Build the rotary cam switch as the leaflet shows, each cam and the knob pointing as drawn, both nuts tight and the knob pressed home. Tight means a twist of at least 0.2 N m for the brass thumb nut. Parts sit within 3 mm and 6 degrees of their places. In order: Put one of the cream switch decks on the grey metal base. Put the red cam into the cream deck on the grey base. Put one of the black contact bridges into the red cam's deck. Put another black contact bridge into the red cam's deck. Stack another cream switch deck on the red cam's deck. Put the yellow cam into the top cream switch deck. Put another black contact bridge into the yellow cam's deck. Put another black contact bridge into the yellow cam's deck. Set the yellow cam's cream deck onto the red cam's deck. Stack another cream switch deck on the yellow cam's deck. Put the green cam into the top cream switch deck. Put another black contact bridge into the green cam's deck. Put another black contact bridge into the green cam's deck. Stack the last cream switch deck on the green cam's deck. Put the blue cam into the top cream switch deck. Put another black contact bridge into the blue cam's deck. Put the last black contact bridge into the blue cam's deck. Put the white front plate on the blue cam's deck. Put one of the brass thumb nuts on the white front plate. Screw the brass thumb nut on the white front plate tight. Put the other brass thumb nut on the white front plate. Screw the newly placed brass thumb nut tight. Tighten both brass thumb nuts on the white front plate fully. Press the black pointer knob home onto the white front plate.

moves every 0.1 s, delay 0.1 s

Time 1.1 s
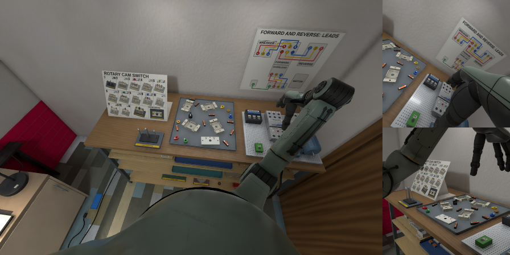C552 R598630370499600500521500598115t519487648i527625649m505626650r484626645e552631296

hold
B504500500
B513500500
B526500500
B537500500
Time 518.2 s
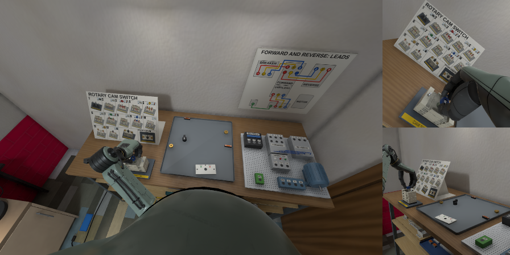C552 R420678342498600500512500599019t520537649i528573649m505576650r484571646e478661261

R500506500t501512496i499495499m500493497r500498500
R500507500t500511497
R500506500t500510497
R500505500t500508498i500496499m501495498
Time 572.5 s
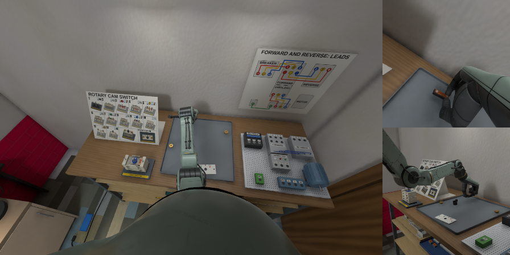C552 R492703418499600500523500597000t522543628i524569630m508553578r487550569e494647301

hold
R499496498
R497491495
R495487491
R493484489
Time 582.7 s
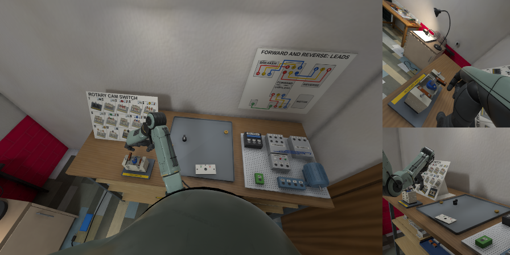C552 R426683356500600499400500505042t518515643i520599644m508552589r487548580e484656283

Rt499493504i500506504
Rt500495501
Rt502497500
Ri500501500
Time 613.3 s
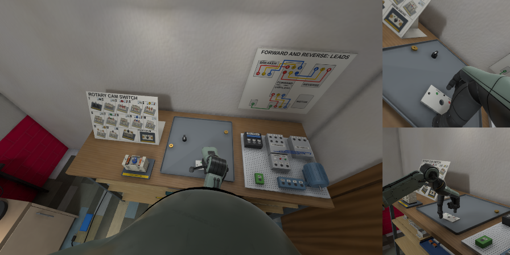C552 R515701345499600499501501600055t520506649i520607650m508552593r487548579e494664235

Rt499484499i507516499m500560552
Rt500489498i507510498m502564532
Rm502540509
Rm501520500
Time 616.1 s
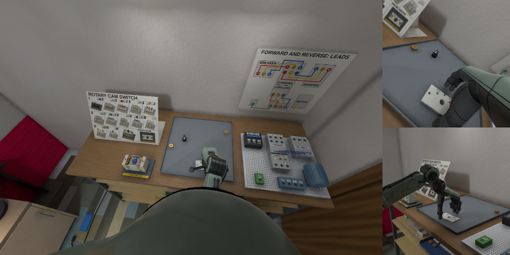C552 R515702345499600499501501600086t519503649i531609650m508607650r487548580e494664235

R500502500t500509500i500494500m500495500
R500502500t500510500i500495500m500495500
R500502500t500502500i500495500m500495500
Rt500502500i500495500m501495500
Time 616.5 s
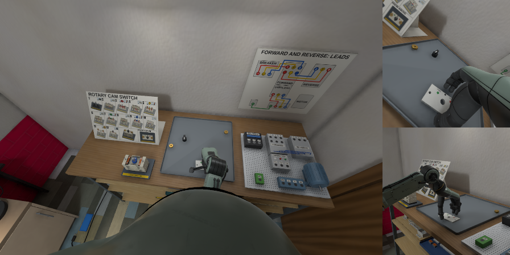C552 R515702345499600499501501600071t520513649i531603650m508601650r487548580e494664235

Rt500502500i500495500
Rm500498500
Rt500499500i500499500
Rt500503499i500497500m500497499r500500499
Rt500500499i500499500m500500499r500499500
Rt500503500i500498500m500499500r500500499
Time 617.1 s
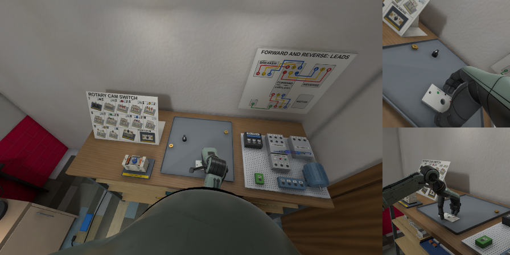C552 R515703345499600499501501600062t520515649i531596650m508596650r487548579e494664235

R500501501t500499500i500501500m500501500r500500501
R500502501
R500503501m500501500
R500503501
R500502500
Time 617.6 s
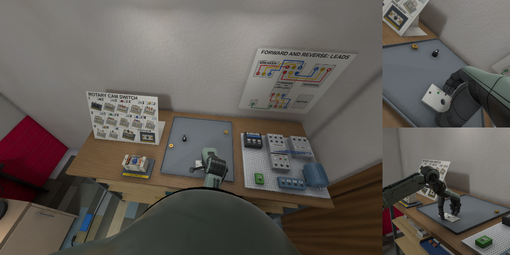C552 R515704345499600499501501600063t520515649i531597650m508597649r487548580e494664235

R500501500
R500501500
hold
hold
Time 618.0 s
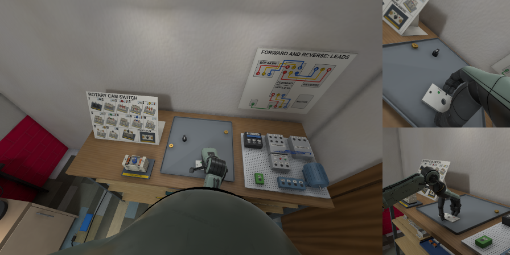C552 R515704345499600499501501600063t520515649i531597650m508597650r487548580e494664235

Rt500501500
Rt500505500i500498500m500498500r500500498
Rt500502500i500499500m500499500r500500499
Rt500502500i500499500
Rt500505500i500497500m500497500r500500499
Rt500503500r500500501
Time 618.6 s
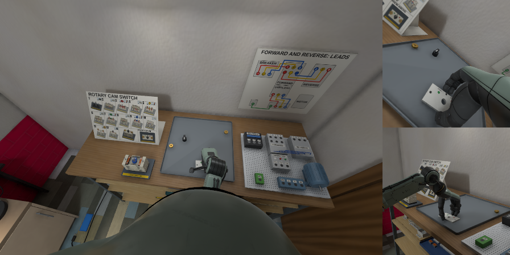C552 R515704345499600499501501600060t520517649i531596650m508596650r487548579e494664235

Rt500501500i500499500m500499500
Rt500505500i500497500m500498500r500500499
Rt500508499i500496499m500496499r500500496
Rt500510499i500495500
Rt500504500i500498500m500498500r500500496
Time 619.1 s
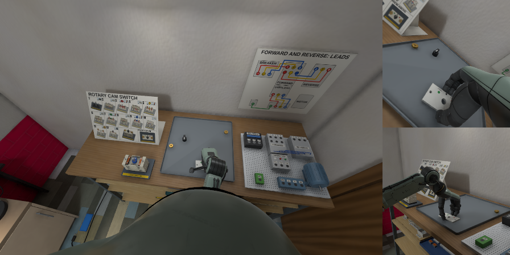C552 R515704345499600499501501600050t520523649i531592650m508592649r487548577e494664235

Rt500505499i500496500m500497500r500500497
Rr500501497
Rm500497500
Rt500505500i500496500r500501499
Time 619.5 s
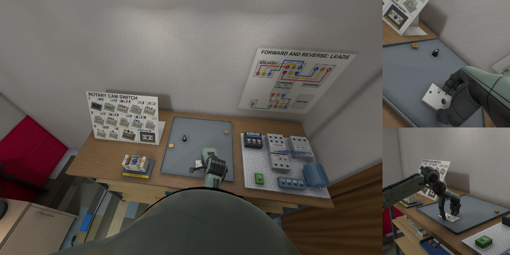C552 R515704345499600499501501600048t520524648i531591650m508591649r487549573e494664235

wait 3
Rt501505499i499496499m500497499
Rr500501499
Rr500501498
Rt500502500i500499500m500499500r500500499
Rt500499500i500501500m500501500r500499501
hold
Rt500499500i500501500m500502500
Rt500498500i500502500
Rm500502500
Rt500496500i500504500m500503500
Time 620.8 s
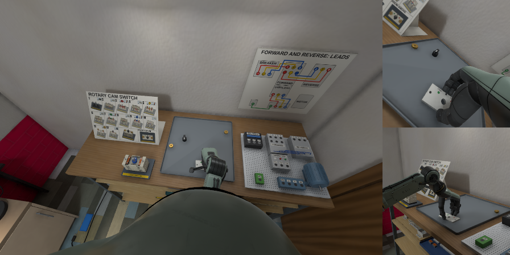C552 R515704345499600499501501600049t520524648i530591650m508591649r487549572e494664235

Ri500502500
R500501500499500500500t500495500i500503500m500503500
Rm500501500r500500502
R500500501499500500500t500498500i500501500r500499504
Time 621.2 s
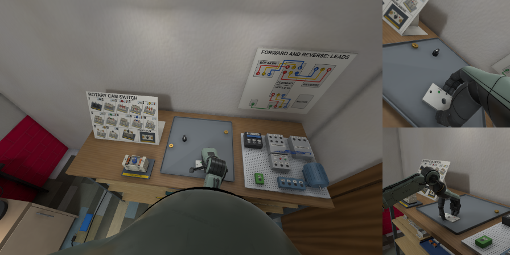C552 R515704345498600498501502600056t519520648i531594650m508594649r487549572e495664235

hold
R500501500
hold
hold
hold
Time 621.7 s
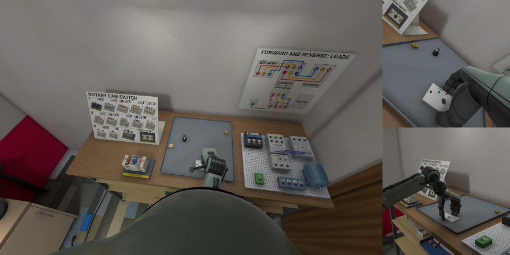C552 R515704345498600497501503600059t519517648i531595650m508595649r487548576e495664236

R500501500499500500500i501501500
R500502500498500500500i501501501
R500502500497500500500
hold
R500503500498500499500i500501500
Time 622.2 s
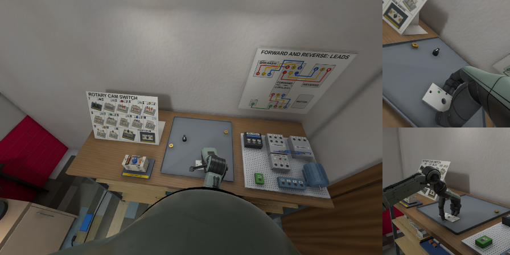C552 R515704346498600495501505600059t519517648i531595650m508595649r487548576e495664237

hold
R499504500498499500500
hold
hold
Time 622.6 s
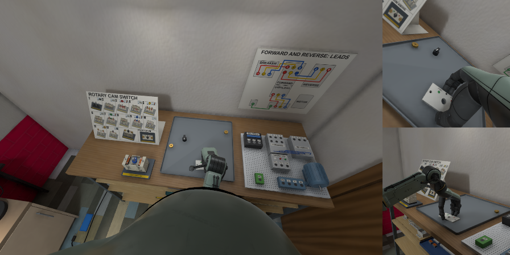C552 R515704346499600495501505600059t519517648i531595650m508595649r487548576e495664238

R500503499500500500500
R500503499502500500500
R500503499502500499500
R500503499502500499500
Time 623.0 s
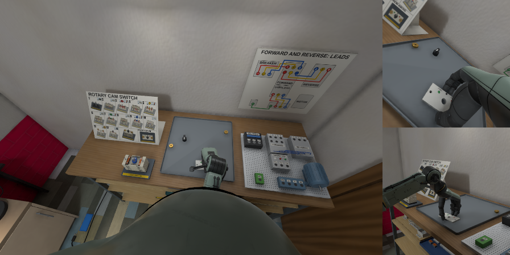C552 R516704345498600497501503600059t519517648i531595650m508595649r487548576e495664236

Ri500502500
R499503500500500500500
hold
R500502500t500503500i500497500m500497500r500500504
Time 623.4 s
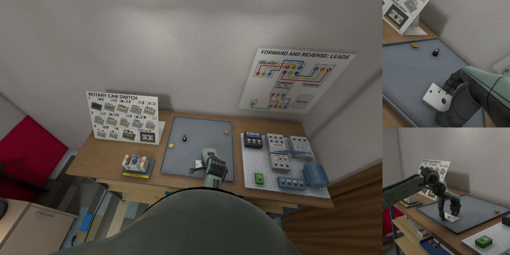C552 R515705345499600500501500600059t519517648i531595650m508595649r487548576e494664234

Ri500499500m500499500r500500503
Rt501508500i500496500m500497500r500501500
Rt501514498i499492499m500495499r500500496
Rt501516498i499491499m500493499
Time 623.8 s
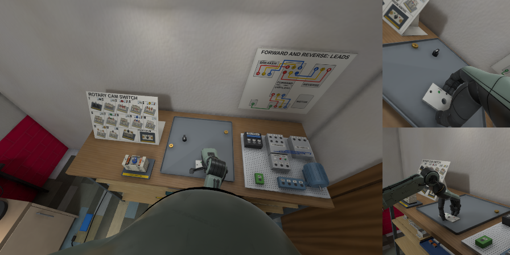C552 R516704345499600500501500600053t520521648i531594650m508593649r487549578e494664234

Rt500510498i499493499m500495499r500500497
Rt500505500i500495500r500500497
Rt500503500i500496500m500497500r500501497
hold
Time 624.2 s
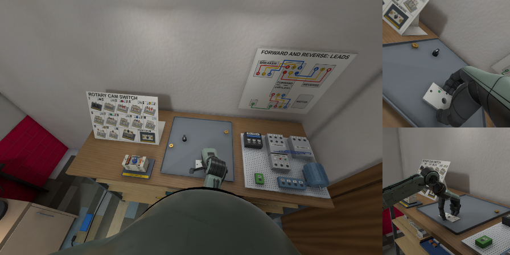C552 R516704345499600499501501600051t520523648i531593650m508592649r487549574e494664234

hold
Rr500500501
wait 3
R499502499500500500500
R499502499501500500500
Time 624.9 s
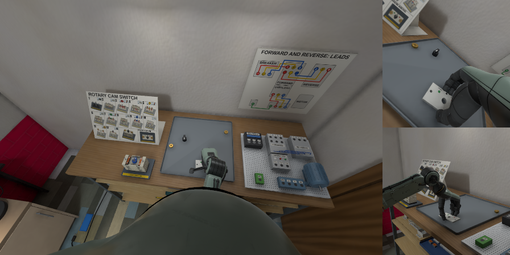C552 R516704346499600499501501600051t520522649i531592650m508592650r487549573e494664234

R500501499501500500500
R500500499502500500500
R500500499503500500500
R500499499503500500500t500505499m500496499r500500501
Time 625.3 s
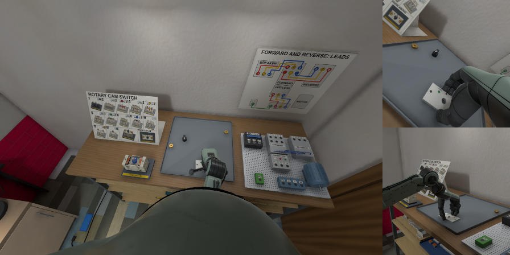C552 R515704345499600502501498600051t520522649i531592650m508592650r487549573e494664233

R500499499503500500500
R500499499503500500500t500506500i500497500
Rt500505500i500497500
Rt500505500i500497500
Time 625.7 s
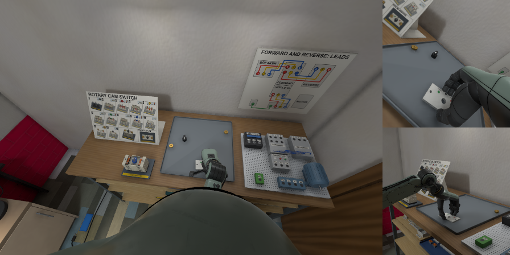C552 R515704345499600506501494600046t520524648i531590650m508590649r487549574e493663230

Rt500505499i500497500m500497500
Rt500506499
Rt500504500
R500500501t500501500i500501500m500499500
R500499501t500500501i500501500m500500499
R500497501498500500500t500499500m500501500
R500496501496500500500t500501500m500500499
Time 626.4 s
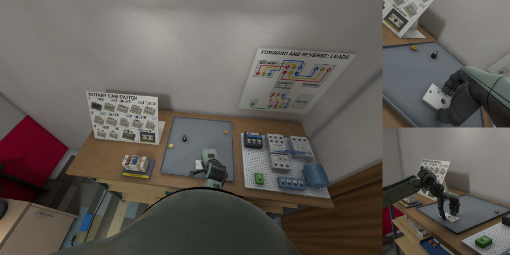C552 R515703345499600506501494600046t519524649i531588650m508589649r487549574e493663231

R501495502495500500500t500499499i500501500m500501500r500500501
R501495502495500500500i500502500m500502500r500499503
R500496502496500500500t500495500i500505500m500506501r500499504
R500497501496500500500t500492500i500508500m500509501r500499504
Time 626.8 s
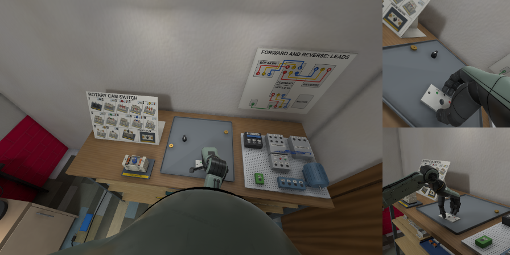C552 R516701346499600499501501600048t519523648i531589650m509591649r487549576e495664236

Rt500489501i500510500m500511501
Rt500488500i500511500m500511500
Rt500489500i500510500m500510500
Rm500505500r500500501
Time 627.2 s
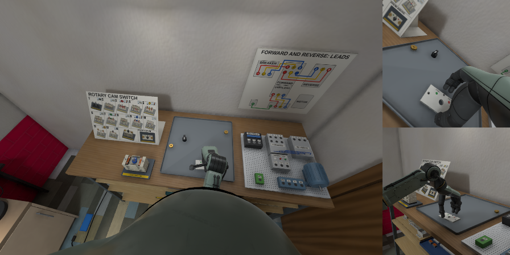C552 R516701346499600496501504600069t519513649i531600650m509602650r487548579e495664237

hold
hold
Rt500497500i498504500m499493498
Rt500492501i495510501m498474489
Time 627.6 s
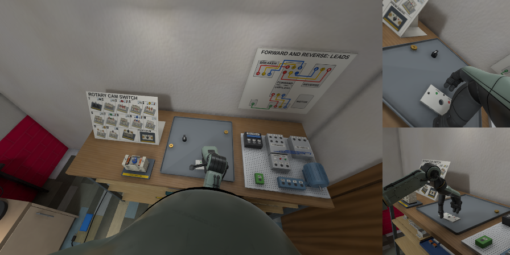C552 R516701346499600496501504600082t519506649i531606650m509607650r487548580e495664237

Rt500486500i492513500m498451464
Rt500485499i492514498m500455448
Rt501489498i494509498m501474454
hold
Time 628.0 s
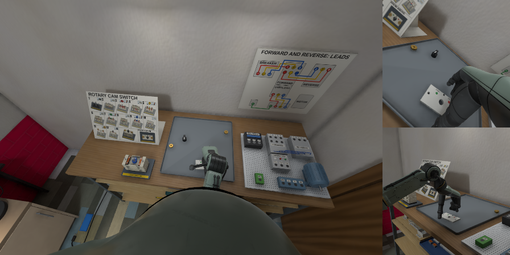C552 R516701346499600496501504600080t519490648i522622649m507555606r487548580e495664237

Rm501499491
hold
Rt499502500i499498500
Rt499505501i499495501
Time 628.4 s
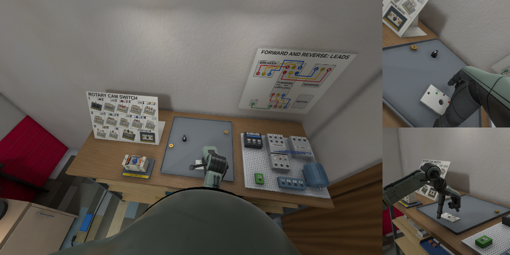C552 R516701346499600496501504600081t520487648i520622649m508552590r487548580e495664237

Rt500508501i500493501
Rt500510501i500494500
Rt500511500i500496498
Rt500511500
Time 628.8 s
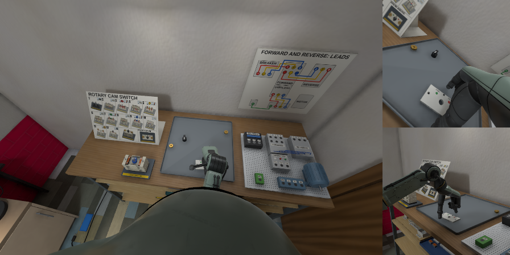C552 R516701346499600496501504600063t519499649i520609653m508552590r487548580e495664237

Rt500510500
Rt500509499i500498499
Rt500510493i500494500
Rt501511486i500490496
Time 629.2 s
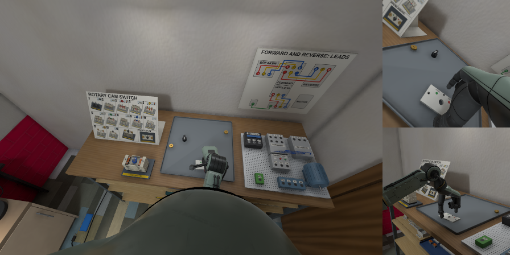C552 R516701346499600496501504600049t520512647i520606650m508552590r487548580e495664237

Rt500505492i500489490
Rt500501496i500494493
Rt500501497i500496492
Rt500504493i501495490
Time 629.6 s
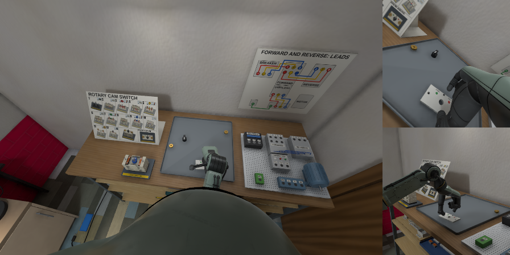C552 R516701346499600496501504600038t520517638i520596642m508552590r487548580e495664237

Rt500502497i501498495
hold
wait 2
R500503500
R500505500
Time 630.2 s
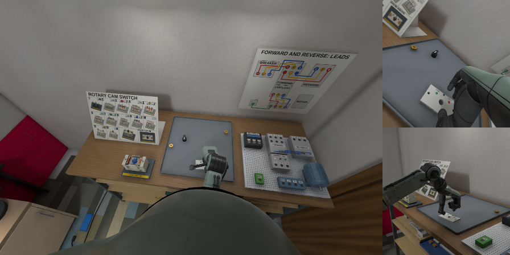C552 R516701346499600496501504600034t520520635i521593636m508552590r487548580e495664237

R499507500
R499508500
R500507500
R501505500
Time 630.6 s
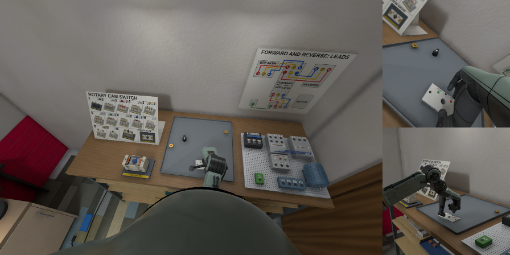C552 R515704345499600496501504600034t520520635i521593636m508552590r487548580e495664237

R501503500
R500501500
hold
hold
R500502501
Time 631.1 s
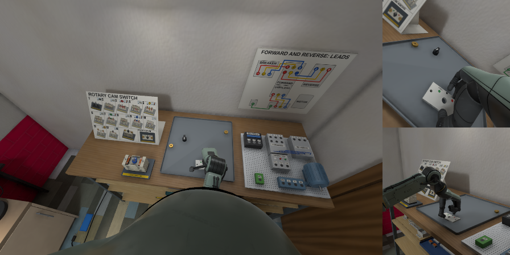C552 R516705346499600496501504600034t520520635i521593636m508552590r487548580e495664236

R500503501
R500504501
R500505500
R500504500
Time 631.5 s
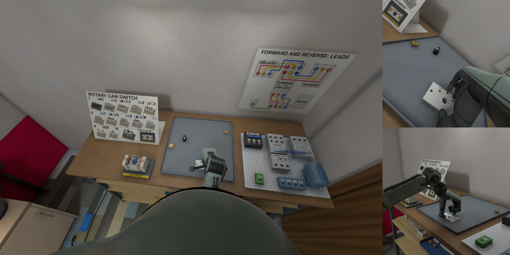C552 R516706346499600496501504600034t520520635i521593636m508552590r487548580e495664236

R500503500
R500503500
R500502499t501501497i500498497
R500503499t501501500i500498500r500500499
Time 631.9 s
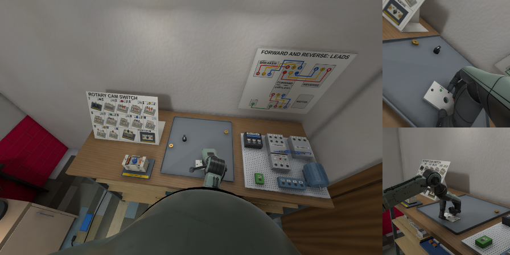C552 R516708346499600496501504600034t520520635i521593636m508552590r487548580e495664236

Rt501504499i501495499m500500497r500501497
R500503500m500499496r500500496
R500504499t500504499r500500497
R500504499m500500497r500501497
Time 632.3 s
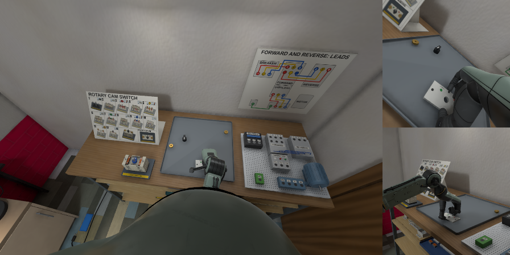C552 R516708346499600497501503600032t521521634i521591634m508552587r487549577e495664236

R500505499i500497499
Rm500501498
R500505499
hold
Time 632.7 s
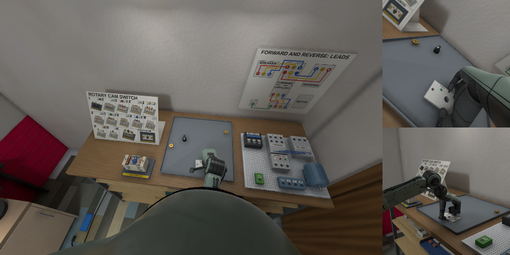C552 R516708346499600497501503600032t521521633i521591633m508553584r487550574e495664236

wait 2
R500504499500500500500
R500503499501500500500
R500503499502500500500
R500502499503500500500
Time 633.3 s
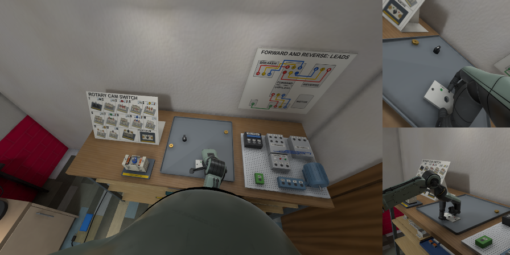C552 R516708346499600498501502600032t521521633i521591633m508553584r487550574e495664235

R500502500503500500500
R500501500503500500500
R500501500503500500500
R500501501503500500500
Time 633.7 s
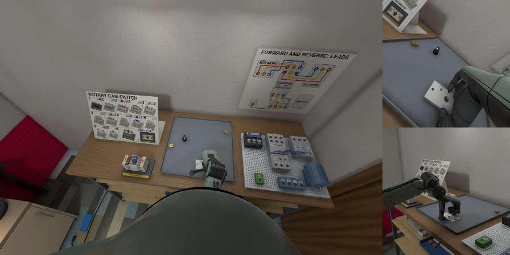C552 R516708346499600503501497600031t521521633i521591634m508553584r487550574e494664233

hold
hold
R500500500
R500499500499500500500t500501500i500499500
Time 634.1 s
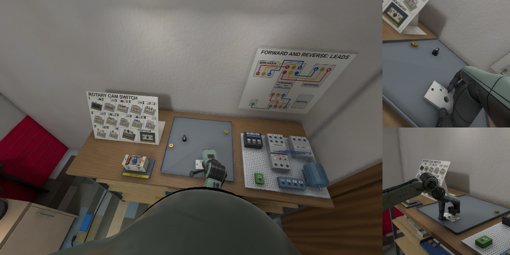C552 R516708346499600505501495600031t521521633i521590634m508553584r487550574e493663232

R500498500498500500500t500500501i500501501
R501497500497500500500t501500499i500501500m500500506r500499505
R501498500497500500500t501504499i501498499m500500504r500499504
R500499501497500500500i500497498m500500501r500500501
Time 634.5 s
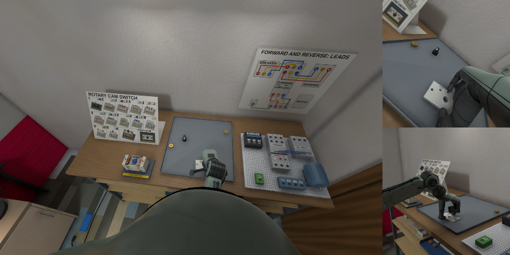C552 R516707346499600501502499600031t521522633i521590634m508552587r487549577e494664233

Rt500504499i500496499m500500496r500500496
R500499500499500500500t500504498
Rt500505498i501496499m500500496r500500497
Rt500505498i501495498m500500496r500500497
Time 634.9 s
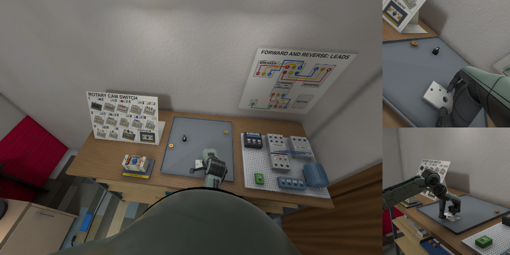C552 R516707346499600499502501600028t521524632i522589633m508553584r487549574e494664235

Rt500504499r500501497
Rt500495499i499505500m500500507r500499507
Ri499506500m500500508r500499507
Rr500499507
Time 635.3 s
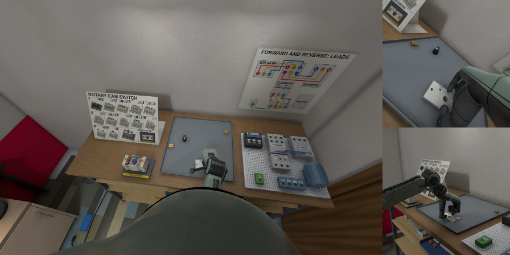C552 R516707346499600499502501600025t521526630i522587631m508552585r487548576e494664235

R499500500500499500500m500500503
R500498501
R500496502500499500500t499497503i499502503
R500496502t496494509i498505509
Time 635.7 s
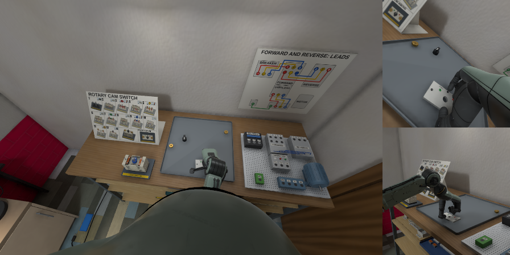C552 R516706346499600499500501600031t521522630i521591632m508552590r487548580e495664235

R500497501t497494511i499503509
R500498501t499496508i499504507
hold
hold
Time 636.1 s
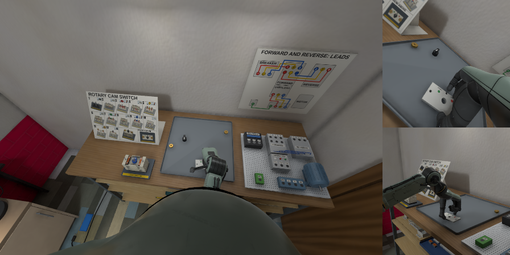C552 R516705347499600499500501600040t519516641i520596642m508552590r487548580e495664236

Rt501503495i500498496
Rt500503497i500498500
Rt501507497i501493500m500500497r500501498
Rt501501496i501498496m499500500r500501500
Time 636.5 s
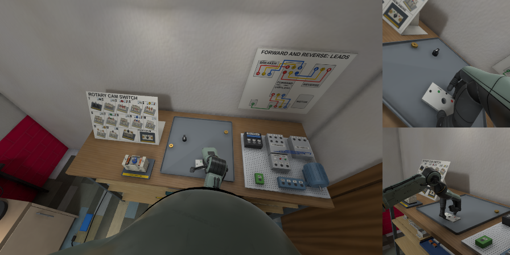C552 R516705347499600499500501600036t520519638i520595641m508552590r487548580e495664236

Rt501504499i501495498m500500499r500500499
Rt501507499i501493498m500500497r500500497
Rt500500496i500501496m500500501r500500501
R500501500t500499497i499503500m500500501r500500501
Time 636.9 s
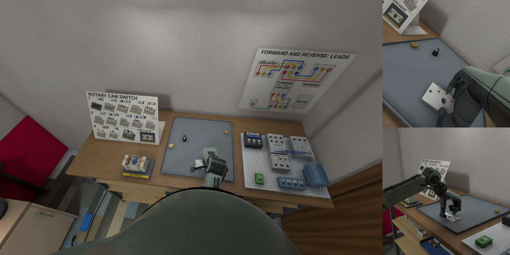C552 R516705347499600499500501600026t521525636i521587638m508552587r487549577e495664236

R500503500t500499499i500501499m500501500r500500501
R500503500t500498498i500501497m500500501r500500501
R500503500t501500500i500499499m500500501
Rt501505498i501495498m500500498r500500498
